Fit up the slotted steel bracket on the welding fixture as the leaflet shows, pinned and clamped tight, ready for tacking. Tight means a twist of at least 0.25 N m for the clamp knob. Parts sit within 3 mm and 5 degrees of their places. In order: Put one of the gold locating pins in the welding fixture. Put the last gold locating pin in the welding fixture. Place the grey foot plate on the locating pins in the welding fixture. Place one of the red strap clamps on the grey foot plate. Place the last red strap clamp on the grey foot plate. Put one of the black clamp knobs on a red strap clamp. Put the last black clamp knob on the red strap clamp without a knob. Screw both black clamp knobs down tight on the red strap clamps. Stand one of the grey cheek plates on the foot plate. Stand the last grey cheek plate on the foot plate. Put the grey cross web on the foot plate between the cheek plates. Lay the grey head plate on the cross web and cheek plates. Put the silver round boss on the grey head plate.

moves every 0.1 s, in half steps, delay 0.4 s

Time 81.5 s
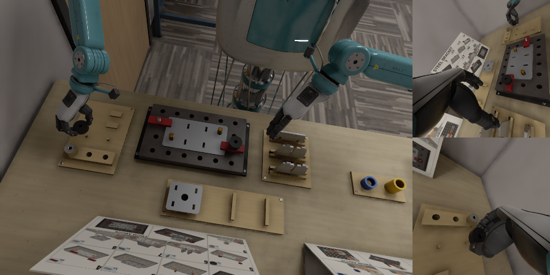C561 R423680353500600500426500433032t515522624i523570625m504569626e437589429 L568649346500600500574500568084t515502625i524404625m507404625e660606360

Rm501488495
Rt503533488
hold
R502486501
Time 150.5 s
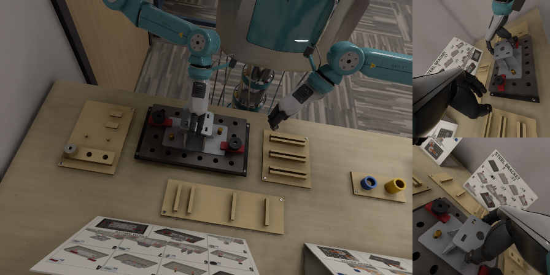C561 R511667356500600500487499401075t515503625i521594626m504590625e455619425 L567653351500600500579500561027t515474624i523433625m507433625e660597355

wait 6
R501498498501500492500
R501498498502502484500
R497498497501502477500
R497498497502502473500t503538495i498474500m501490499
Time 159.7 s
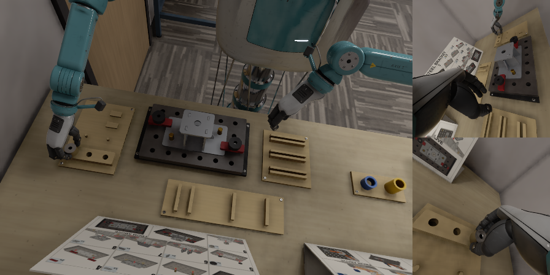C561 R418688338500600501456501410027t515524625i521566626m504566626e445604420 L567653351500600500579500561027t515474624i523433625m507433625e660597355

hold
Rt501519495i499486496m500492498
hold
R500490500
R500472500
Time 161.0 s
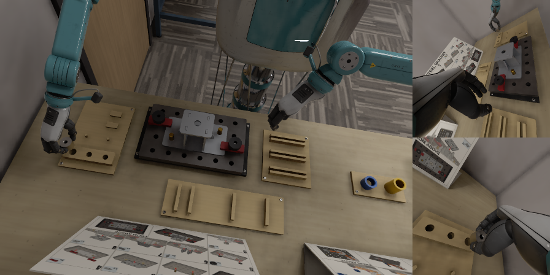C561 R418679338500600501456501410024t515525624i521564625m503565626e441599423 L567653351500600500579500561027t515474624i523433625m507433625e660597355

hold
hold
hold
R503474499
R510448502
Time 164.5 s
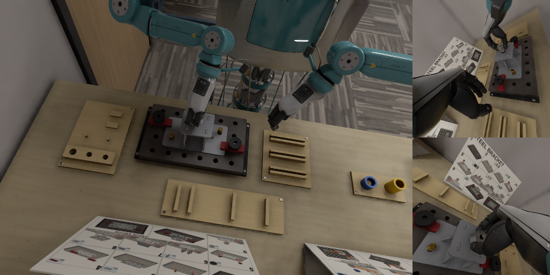C561 R511663355499600500457500410024t515525624i521564625m503565626e460623418 L567653351500600500579500561027t515474624i523433625m507433625e660597355

R498510499
R499514502
R499512502
R500508500
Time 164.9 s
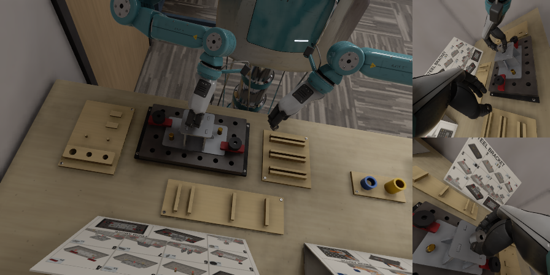C561 R511663355498600501457500410024t514525624i521563625m504565626e461624416 L567653351500600500579500561027t515474624i523433625m507433625e660597355

R500502500t503520494i499489496
hold
hold
hold
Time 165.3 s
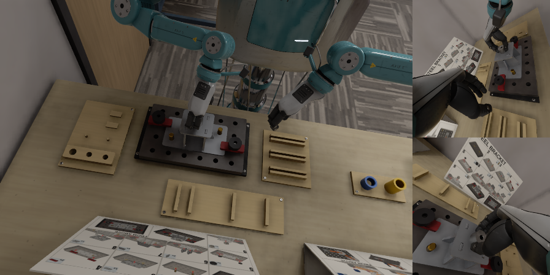C561 R511666355498600501457500410024t514525624i521563625m504565626e461624417 L567653351500600500579500561027t515474624i523433625m507433625e660597355

Rt501510498i500494498m500496498
Rt499500500i500499500m500499500
Rt500499500i500501500m500501500
Rt500499500i500501500m500502500
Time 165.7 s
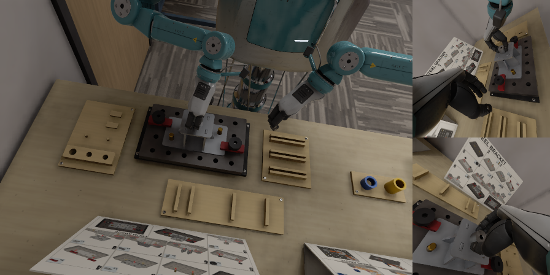C561 R511666355498600501457500410025t514525624i521564625m504565626e461624417 L567653351500600500579500561027t515474624i523433625m507433625e660597355

Rt500499500i500502500m500502500
R500502500t500498500i500503500m500503500
Rt500492500i500510500m500509500
Rt501489500i500514500m500513500
Rt501492500
Rt501497500
hold
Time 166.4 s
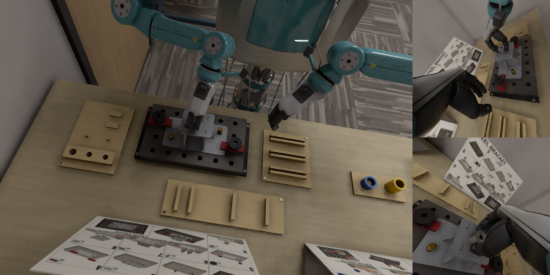C561 R511666355498600501457500410032t514521625i522567626m504569626e461624417 L567653351500600500579500561027t515474624i523433625m507433625e660597355

Rt500501500
R500484500
R500458500
R486444497500492500500
R460450492500480500500
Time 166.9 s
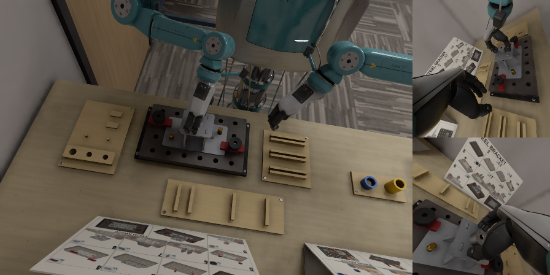C561 R511666355498600501457500410053t515512625i522580626m504581626e461624417 L567653351500600500579500561027t515474624i523433625m507433625e660597355

R429466494501466498500
R401482505501452498500
R386492514501444498500
R384494515501442498500
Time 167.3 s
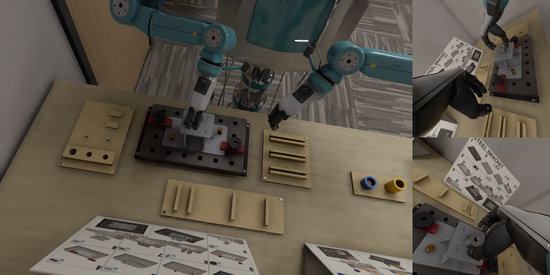C561 R510659355498600501459500409052t515513625i522580626m504581626e460622416 L567653351500600500579500561027t515474624i523433625m507433625e660597355

R392492510502446496500
R405492504500454496500
R424494501499464497500
R444498501498474499500
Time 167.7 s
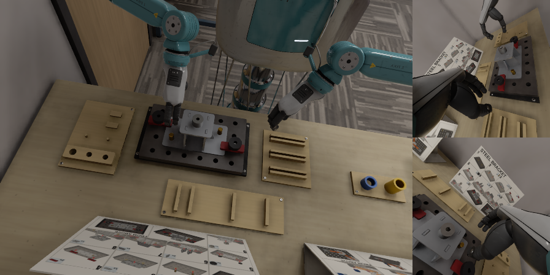C561 R491654355498600501489500401052t515513625i521580625m504581626e440597428 L567653351500600500579500561027t515474624i523433625m507433625e660597355

R465500501498484499500
R483500499
hold
hold
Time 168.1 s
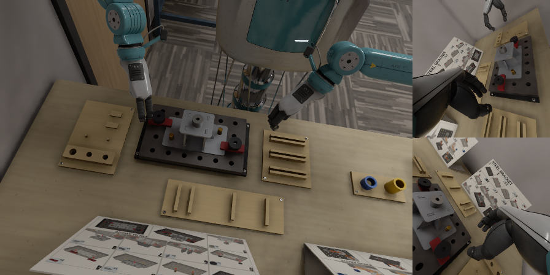C561 R472653356500600500523501403052t515513625i521580626m504581626e434570435 L567653351500600500579500561027t515474624i523433625m507433625e660597355

hold
hold
hold
R499500502
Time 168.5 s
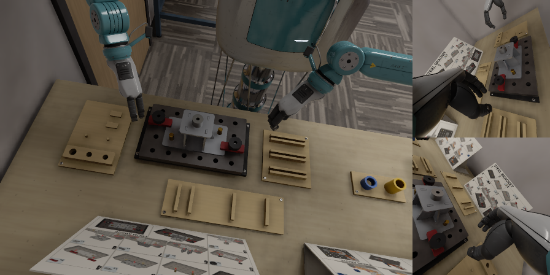C561 R467653356500600500530500404052t515513625i521580626m504581626e434567436 L567653351500600500579500561027t515474624i523433625m507433625e660597355

hold
hold
hold
hold
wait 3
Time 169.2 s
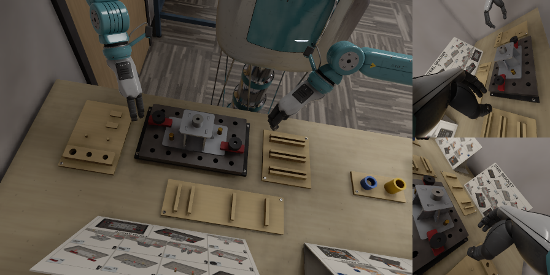C561 R467653357500600500530500404052t515513625i521580625m504581626e434567436 L567653351500600500579500561027t515474624i523433625m507433625e660597355

hold
hold
hold
hold
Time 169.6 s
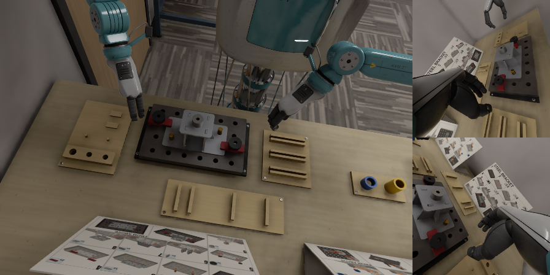C561 R467653357500600500530500404052t515513625i521580625m504581626e434567436 L567653351500600500579500561027t515474624i523433625m507433625e660597355

hold
hold
hold
hold
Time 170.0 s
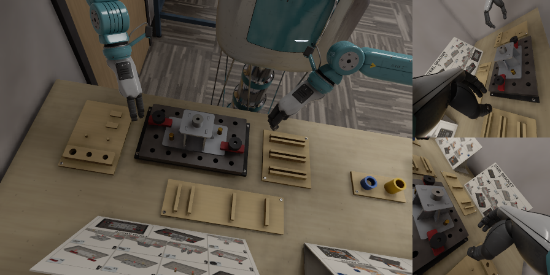C561 R467653357500600500530500404052t515513625i521580626m504581626e434567436 L567653351500600500579500561027t515474624i523433625m507433625e660597355

done
